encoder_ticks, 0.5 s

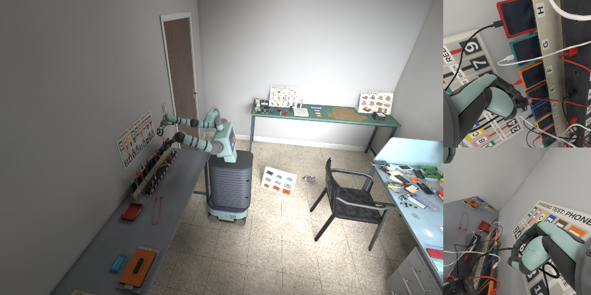R joints 109 10 -26 40 107 -76 -3, 627 178 1116, 1 46 -89, 32 84 43, 0, tips 15 31 91, 16 43 92, 6 37 54. L joints 127 48 -108 108 93 -117 91, 590 184 979, 18 84 -51, -97 24 4, 2, tips 13 -31 104, 17 -46 105, 4 -45 105. Torso joints 155. Base. Camera -273 1783 2147, 16 -82 -55, -98 -19 -1
3287,2156,1749,2498,3261,1182,2017,0,15,31,91,16,43,92,6,37,54,3488,2589,815,3278,3105,716,3087,2,13,-31,104,17,-46,105,4,-45,105,155,0,0,2048

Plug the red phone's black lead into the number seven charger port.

3169,2143,1732,2562,3200,1258,1978,0,15,36,89,17,38,89,5,38,54,3389,2532,782,3224,3022,746,3136,0,15,-52,95,17,-31,98,4,-38,101,155,0,0,2048
